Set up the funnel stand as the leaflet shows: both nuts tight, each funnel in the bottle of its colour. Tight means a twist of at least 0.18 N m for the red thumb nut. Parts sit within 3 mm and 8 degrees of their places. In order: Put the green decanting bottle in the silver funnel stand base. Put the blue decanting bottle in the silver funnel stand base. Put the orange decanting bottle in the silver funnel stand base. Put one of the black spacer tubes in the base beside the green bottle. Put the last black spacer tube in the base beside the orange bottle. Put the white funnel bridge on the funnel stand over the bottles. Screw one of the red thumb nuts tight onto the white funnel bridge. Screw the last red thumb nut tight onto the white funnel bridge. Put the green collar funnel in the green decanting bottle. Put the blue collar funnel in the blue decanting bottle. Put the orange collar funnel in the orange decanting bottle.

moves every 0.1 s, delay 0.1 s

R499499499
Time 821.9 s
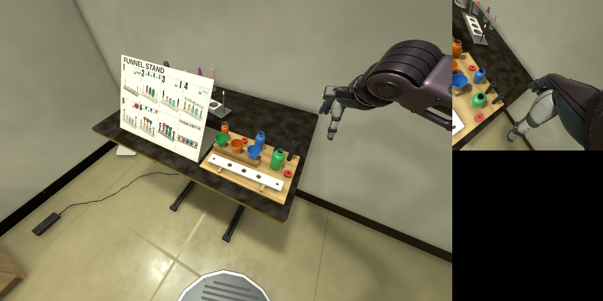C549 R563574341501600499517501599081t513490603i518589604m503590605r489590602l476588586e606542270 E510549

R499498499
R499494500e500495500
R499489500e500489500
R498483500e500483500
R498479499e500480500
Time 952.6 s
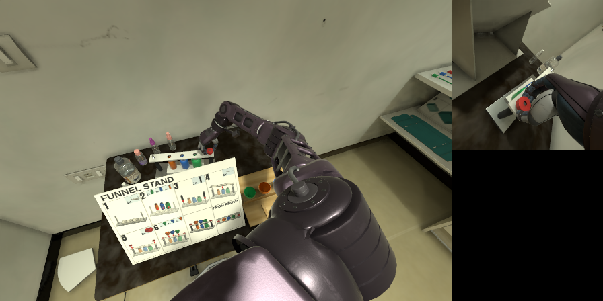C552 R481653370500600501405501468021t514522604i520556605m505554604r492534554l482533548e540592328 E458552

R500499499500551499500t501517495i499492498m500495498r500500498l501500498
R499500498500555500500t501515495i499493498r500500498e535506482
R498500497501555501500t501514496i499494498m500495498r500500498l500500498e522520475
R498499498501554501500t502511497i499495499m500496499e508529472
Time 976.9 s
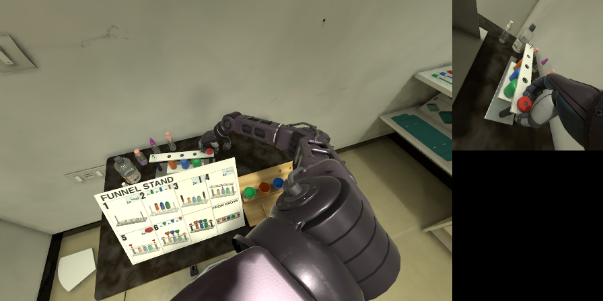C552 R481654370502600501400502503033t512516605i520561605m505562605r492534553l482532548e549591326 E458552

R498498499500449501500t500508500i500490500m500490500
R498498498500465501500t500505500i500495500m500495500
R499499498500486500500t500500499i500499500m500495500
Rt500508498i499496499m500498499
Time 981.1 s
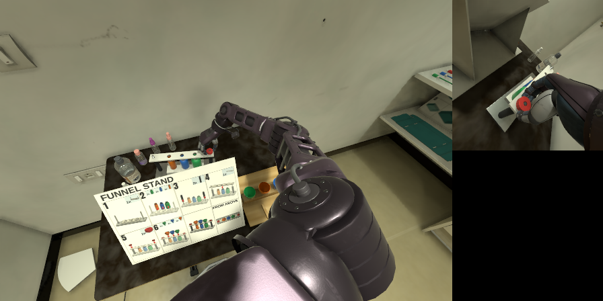C552 R481653370500600502408501461023t513521605i520557606m505556606r492533556l482533550e538589330 E458552

Rt501517495i499492497m500494497r500501498l501500499
Rt502528490i498486495m499489495r500500497l501500498
Rt503528489i498485495m499488495
Rt503526490r500500498l501500498
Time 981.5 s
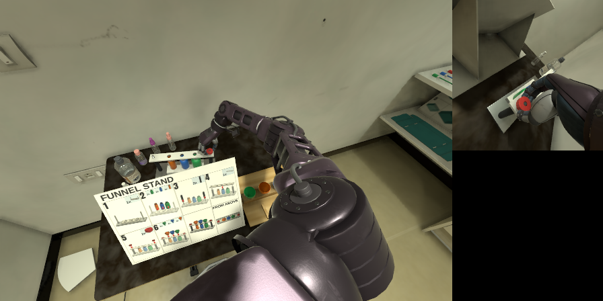C552 R481653370500600502410501457020t512522604i520556605m505555605r492534554l482533549e537589330 E458552

Rt503522492i499487496m500491496r500500498l501500498
Rr500500498
R500499498500507500500t503523492i498487496r500500498l500500498
R500499498500516500500t503526490i497485495m500489495r500500498l500500498
R500498498500523500500t504529488i497484494m500488495r500500498e524497495
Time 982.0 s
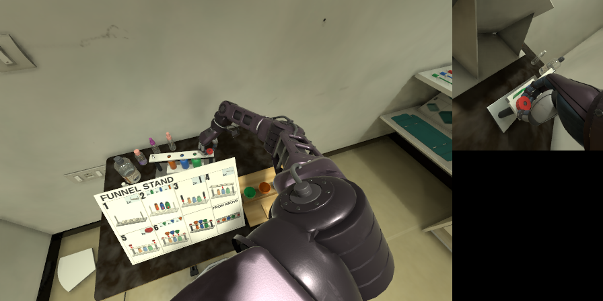C552 R481653370500600502408501460019t512523604i521556605m504554604r492533551l483533546e538589330 E458552

R500499498500524501500t505530487i497483494r500501498l500501498
R500499499500525501500t506523492i498487496m500491496
R500498499500525500500t508523492
R499498499501525500500t509526491i498486496m500489496r500501499l500501499
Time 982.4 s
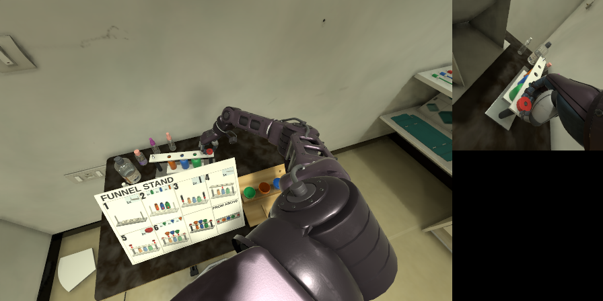C552 R481654370500600501400501491019t508523604i520555605m505554605r492534549l482534544e547589328 E458552

R499499499501525500500t510528489i497485495m500488495
R500499498500525500500
R500499498500526500500t510527489r499501499l500501500
R499499498500526500500t511526490i497486495m500489495
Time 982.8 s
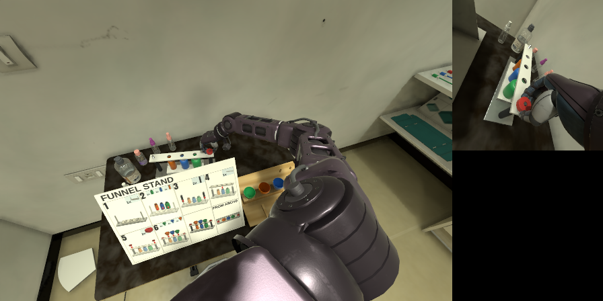C552 R481654370501600502403501524018t508523604i520555605m505554605r492535548l482535543e553587327 E458552

R499499498500525500500
R499499498500521500500
R499499498500515500500t513525490i498487495m500490495
R499499499500511500500t514525491
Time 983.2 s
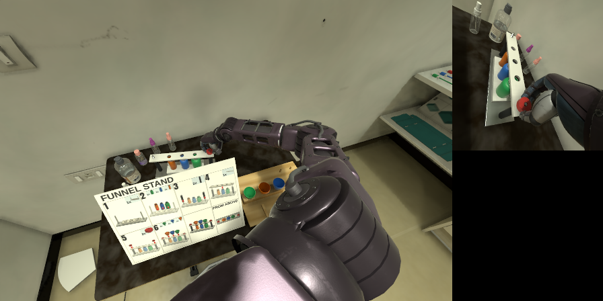C552 R481654370502600501417501556018t506523604i520554605m505554605r491536547l482535543e556588325 E458552

R499499499499509500500t515525491
R499499498499509500500t516526490m499489495
R499499499501499500500
hold
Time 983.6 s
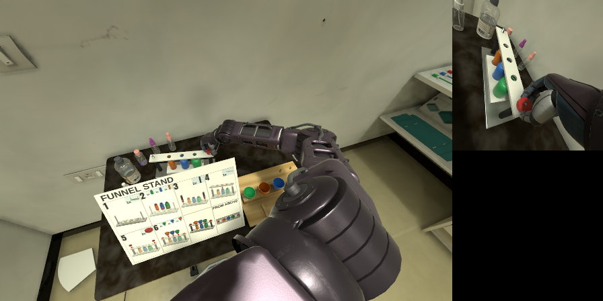C552 R481654370502600501423501564018t507523604i521554605m506554604r491536547l482535543e555589324 E458552

Rt517526489i496486495
hold
Rt517527489
Rt511519494i498490497m499492497
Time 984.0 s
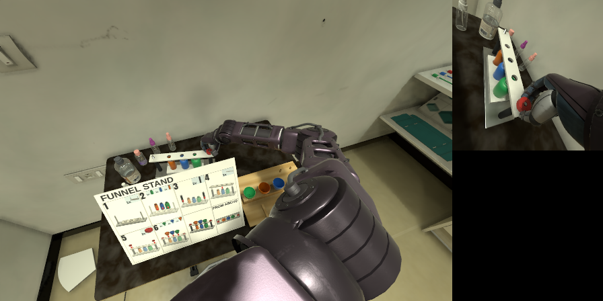C552 R481654370501600502420500561019t508523604i520555605m506554604r491536547l482535543e556589324 E458552

R499499498t504506499i500497499m500498499
Rt500499500i500501500m500501500
Rt501497500i500503500m501503500
Rt502494500i500505500m500505500
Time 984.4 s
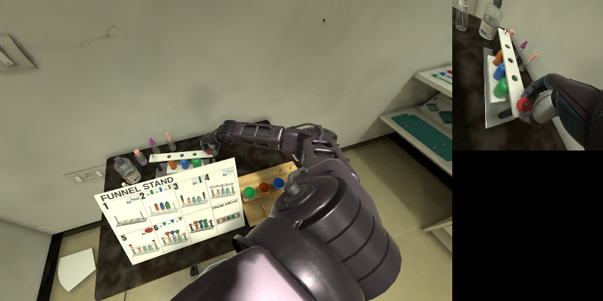C552 R481654370501600502421500561022t506521604i521556605m505556605r491536547l482535543e556589324 E458552

Rt505489500i500512500m500513500r500498502l500500502
Rt505491500i500509500m500510500r500498505l501498504
Rt503495500i499505500m500505500r500499504l501498505
Rt502500500l500499503
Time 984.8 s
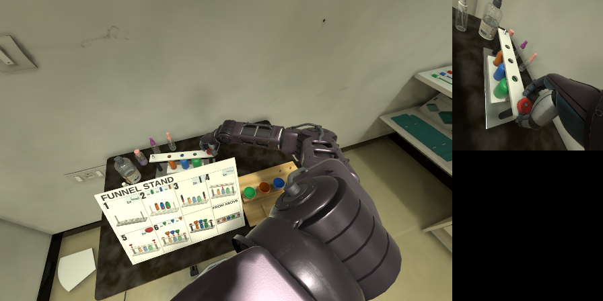C552 R481654370501600502421500561041t511512604i521566605m506566605r491534549l482535545e556589325 E458552

Rr500500502l500500502
R500499499
Rr500500502l500500501
R500496500r500500502l500500501
R500489500
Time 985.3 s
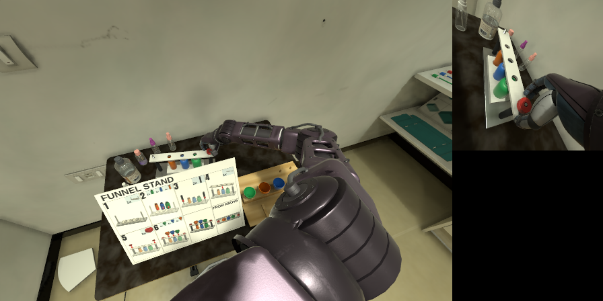C552 R481653370502600502421500561042t512512604i520566605m506567605r491534554l482534549e556589325 E458552

R500481500500501500500r500500502
R502471499500506500500
R506464498500511500500
R517460496500516500500
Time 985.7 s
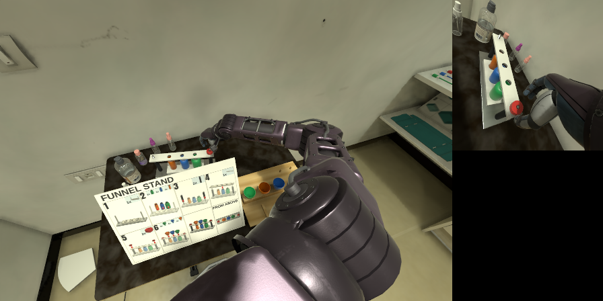C552 R482645370502600502424500565042t512512604i520566605m506567605r491534556l482534549e558586325 E458552

R529463494499518499500
R541473492499520499500
R547485490499520499500
R550496490499520499500
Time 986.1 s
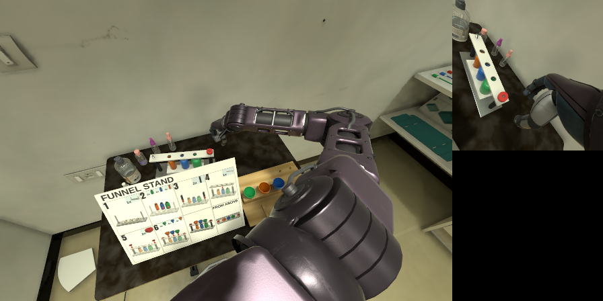C552 R497632368502600500446501584042t512512604i520566605m506567605r491534556l482534549e571572323 E458552

R550504490499519499500
R550510490499520499500
R549512490499520500500
R549513490499520500500
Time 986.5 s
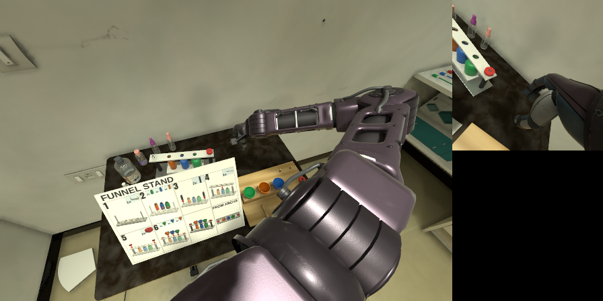C552 R515634365503600499467502595042t512512604i520566605m506567605r491534556l482534549e577559321 E458552

R549515491499520500500
R550516491499520499500
R551517491500520499500
R551518490500520500500
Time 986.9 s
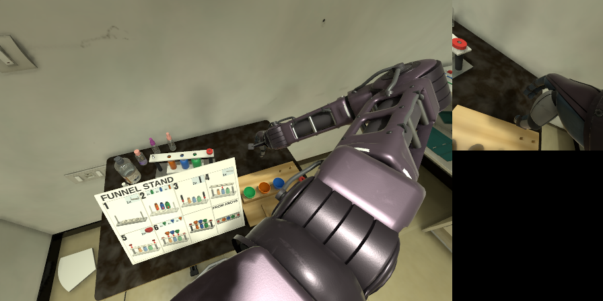C552 R538641361502600497498503600042t512512604i520566605m506567605r491534556l482534549e579545320 E458552

R550520489500520500500
R548523489500520500500
R547524490501520499500
R546526489501520499500
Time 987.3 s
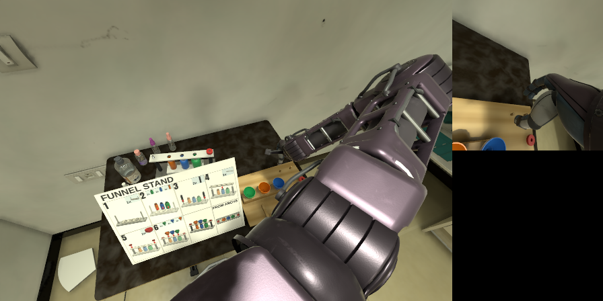C552 R555649357501600497521503598042t512512604i520566605m506567605r491534556l482534549e579545320 E458552

R546527488501520500500
R544528489501520500500
R542530490501520499500
R536530491500518499500
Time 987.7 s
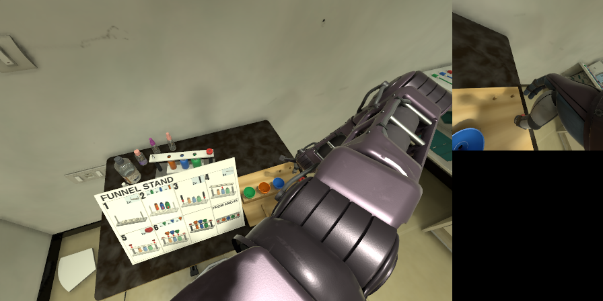C552 R576662353500600498550502586042t512512604i520566605m506567605r491534556l482534549e581554319 E458552

R528529493500516499500
R518527495500513500500
R509523497500509500500
R503514498
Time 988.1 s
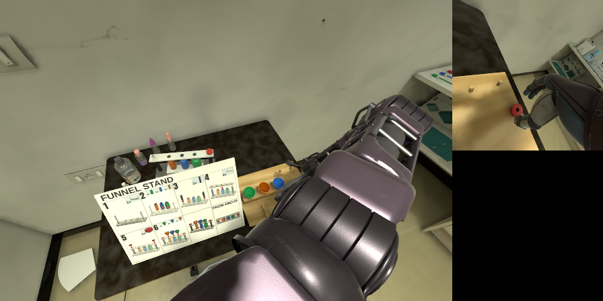C552 R584672351500600498564502577042t512512604i520566605m506567605r491534556l482534549e581562317 E458552

hold
hold
R499500500
R499506500500500499500
R499512500t500506501i500494500m500495501l501499501
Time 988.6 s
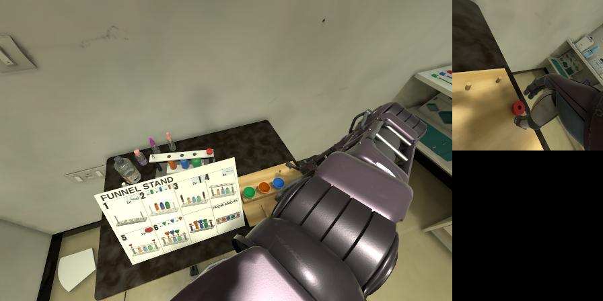C552 R585674351500600498566502575042t512512604i520566605m506567605r491534556l482534549e581566317 E458552

R499513499t500512501i500488500m500489501
R499511499t500512500i500488500m500488500
R499506500t500506500i500497500m500494500
Rt501505498i500497499m500497498r500500499l500500499
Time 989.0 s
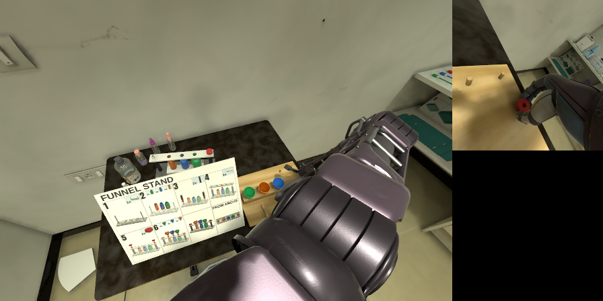C552 R585679350500600498566501575023t512521605i520557606m506558606r491534556l482533550e580571315 E458552

Rt501511497i499495498m499496498r500500497l500500498
Rt501514496i499493498m499494498
Rt501513497l501500498
Rr500500498l501501498
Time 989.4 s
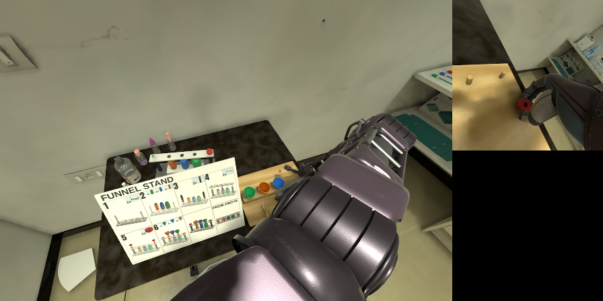C552 R585679351500600498566501575021t512522604i520555605m505556605r491534553l482533548e580571316 E458552

Rr500500498
Rr500500498l500500498
hold
Rr500500498l500500498
hold
R498495500r500501498l500501498
R496487500501498500500
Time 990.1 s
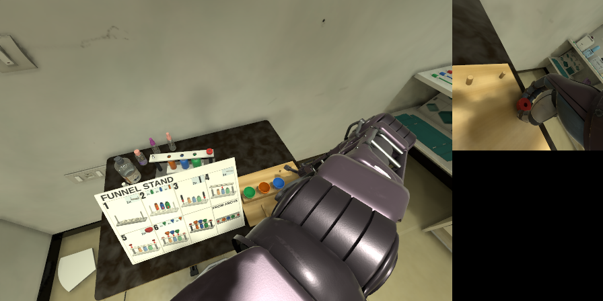C552 R585679351500600498566501575021t512522604i520555605m505556605r492534550l482534545e580571316 E458552

R489479503501496500500
R478475507500492500500r500501498l500501499
R467472512500489500500
R459471516500487500500
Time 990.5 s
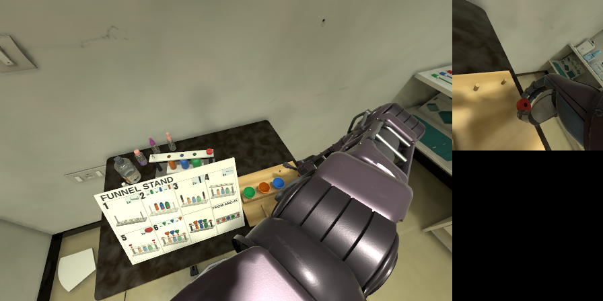C552 R579671353501600498560501580021t512522604i520556605m505556605r492535548l482535543e580563318 E458552

R454470518500486500500
R452471519500485500500
R451472519500485500500
R450473519500485500500
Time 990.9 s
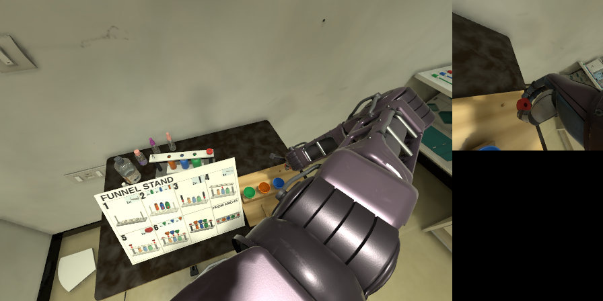C552 R563661359501600499546501589021t512522604i520556605m505556605r492535547l482535543e580558319 E458552

R449475518500485500500
R447476516500485500500
R446477514500485500500
R446480511500485500500
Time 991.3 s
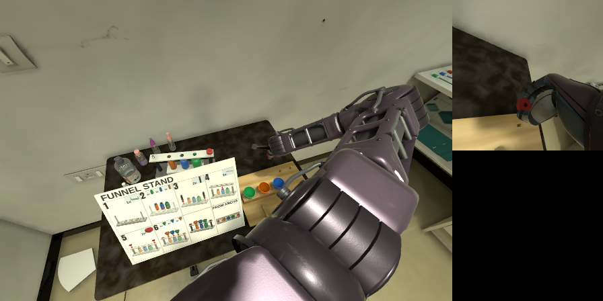C552 R540649367502600499524501597021t512522604i520556605m505556605r492535547l482535543e578559321 E458552

R445483509500485501500
R443485507500484501500
R442487505500484500500
R442489503500485500500e477526510
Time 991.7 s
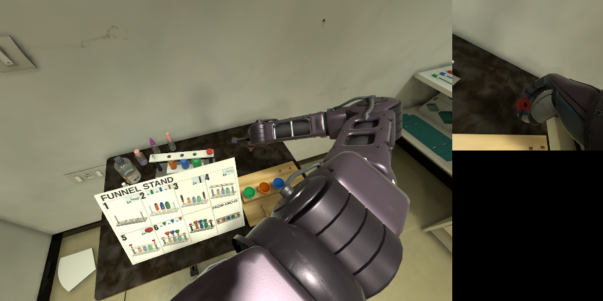C552 R521644370502600499506501600021t512522604i520556605m505556605r492535547l482535543e575566322 E458552

R441492502500485500500
R441494501501485500500
R440496499501485501500
R440497496500485501500
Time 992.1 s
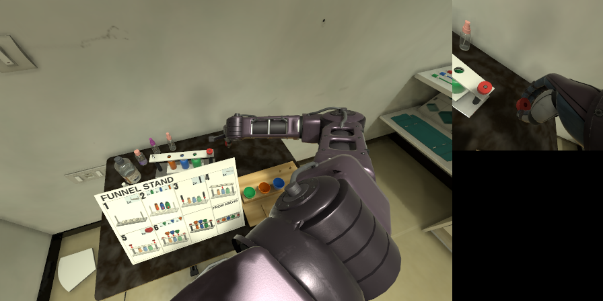C552 R495640371502600500482501598021t512522604i520556605m505556605r492535547l482535543e560580327 E458552

R440497493500485500500
R440498492500485500500
R440499492501485501500
R442502492501485501500
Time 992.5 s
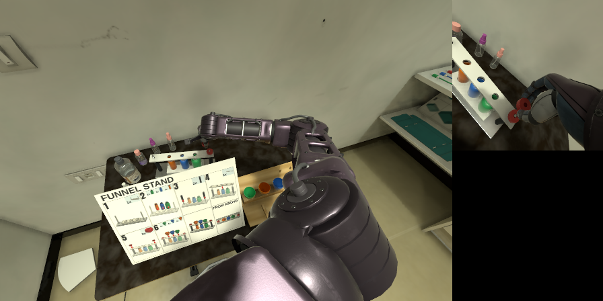C552 R472639369502600499462501593021t512522604i520556605m505556605r492535547l482535543e544588330 E458552

R443503492500484500500e457508504
R444503492500485500500e456504503
R444503493500485501500t500512496i499493498m501494498r500501500
R443503492501485501500
